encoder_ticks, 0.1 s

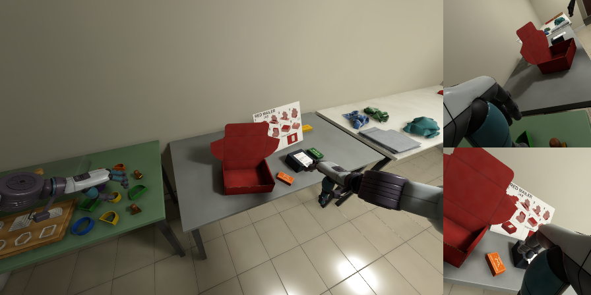R joints 73 91 -85 134 24 -46 72, 520 -398 980, 17 -2 -99, 99 0 17, 119, tips 21 -14 152, 30 130 153, 6 130 155. L joints 39 99 -58 119 141 -13 -69, 496 438 965, 19 -16 -97, -74 63 -25, 42, tips 21 -27 153, 30 -90 155, 6 -89 154. Torso joints 533. Base. Head 0 42. Camera 157 -1 1516, 74 0 -67, 0 -100 0
2880,3085,1083,3574,2317,1522,2872,119,21,-14,152,30,130,153,6,130,155,2495,3172,1393,3399,3651,1895,1265,42,21,-27,153,30,-90,155,6,-89,154,533,0,0,2048,2047,2527

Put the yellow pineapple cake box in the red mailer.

2880,3086,1083,3572,2317,1525,2872,119,21,-13,152,30,129,154,6,130,155,2492,3173,1397,3401,3646,1897,1270,42,21,-27,153,30,-89,155,6,-89,154,533,2,-18,2057,2047,2527
